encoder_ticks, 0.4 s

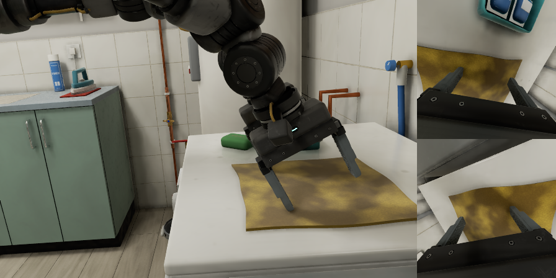R joints 95 -2 -127 52 -49 3 62, 749 -92 42, 44 0 -90, -90 0 -44, 100. L joints 95 -3 -126 50 -50 4 61, 748 79 45, 44 0 -90, 90 0 44, 100. Torso joints 729. Camera 594 -564 266, -2 96 -28, 100 0 -7
3131,2030,607,2639,1487,2086,2749,100,3128,2013,617,2619,1475,2090,2747,100,729

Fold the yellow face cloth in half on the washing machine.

3133,2038,619,2657,1464,2111,2752,100,3129,2015,626,2629,1447,2118,2749,100,729
